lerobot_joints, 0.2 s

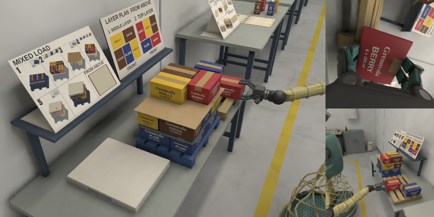R joints 22 48 124 111 -51 39 9, 763 -177 111, 97 24 -3, 3 1 100, 92. Torso joints 608. Base. Camera 65 1311 1040, 55 -61 -56, -74 -67 0
{"j1.pos": 22.2, "j2.pos": 48.4, "j3.pos": 123.7, "j4.pos": 111.2, "j5.pos": -51.3, "j6.pos": 38.8, "j7.pos": 8.9, "grip.pos": 82, "t1.pos": 607.7, "forward.pos": 0.0, "left.pos": 0.0, "turn_left.pos": 0.0}

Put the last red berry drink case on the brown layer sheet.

{"j1.pos": 22.5, "j2.pos": 48.8, "j3.pos": 124.2, "j4.pos": 112.4, "j5.pos": -52.2, "j6.pos": 39.2, "j7.pos": 9.3, "grip.pos": 60, "t1.pos": 608.2, "forward.pos": 0.1, "left.pos": 0.0, "turn_left.pos": 0.0}
